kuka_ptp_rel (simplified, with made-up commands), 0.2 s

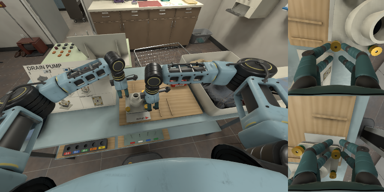R joints 86 37 -94 118 84 -86 -106, 385 -86 119, 0 0 -100, -99 -12 0, 14, tips 19 -14 131, 19 15 131, -19 19 132, -19 -20 132. L joints 76 23 -80 89 77 -94 71, 484 55 120, 0 0 -100, -99 -12 0, 22, tips 19 18 132, 19 -20 132, -19 -15 131, -19 15 131. Torso joints 713. Base. Head -9 54. Camera 125 -12 583, 57 -9 -82, -15 -99 0

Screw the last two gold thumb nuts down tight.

R: GRIP(2.1)
R: SET_thumb({thumb_x 0.0, thumb_y 4.8, thumb_z -3.9})
R: SET_index({index_x 0.0, index_y -11.0, index_z -6.5})
R: SET_middle({middle_x 0.0, middle_y -10.2, middle_z -6.8})
R: SET_ring({ring_x 0.0, ring_y 10.6, ring_z -6.6})
L: GRIP(5.8)
L: SET_thumb({thumb_x 0.0, thumb_y -11.0, thumb_z -6.1})
L: SET_index({index_x 0.0, index_y 19.0, index_z -11.0})
L: SET_middle({middle_x 0.0, middle_y 17.8, middle_z -9.5})
L: SET_ring({ring_x 0.0, ring_y -17.8, ring_z -9.5})
